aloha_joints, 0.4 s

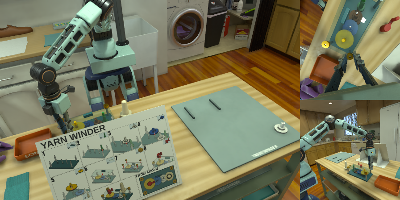R joints 0 53 -49 87 43 61 163, 511 -286 88, 0 0 -100, 67 74 0, 24. Torso joints 381. Base. Camera 1272 -154 740, -75 25 -61, 36 93 -6
[-0.002, 0.919, -0.856, 1.512, 0.753, 1.068, 2.840, 0.17, 0.381, 0.000, 0.000, 0.000]

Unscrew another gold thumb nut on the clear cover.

[0.012, 0.907, -0.831, 1.513, 0.731, 1.057, 2.734, 0.12, 0.381, 0.000, 0.000, 0.000]
